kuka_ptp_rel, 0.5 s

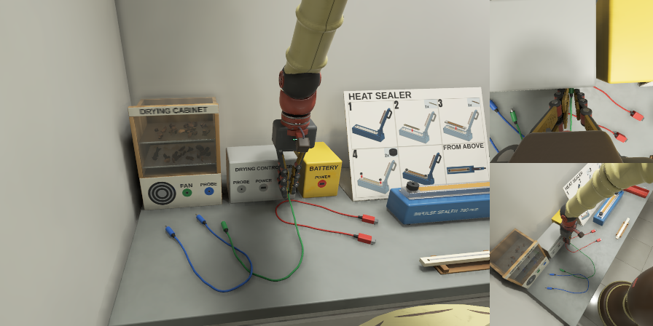R joints 0 29 33 84 0 28 1, 658 -5 61, 11 0 -99, -2 -100 0, 10. Torso joints 281. Base. Camera -5 203 461, 89 -13 -44, -14 -99 0

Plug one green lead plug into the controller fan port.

PTP_REL {A1 -0.02, A2 0.16, A3 -0.04, A4 -0.15, A5 -0.25, A6 0.11, A7 0.34}
GRIP(24.5)
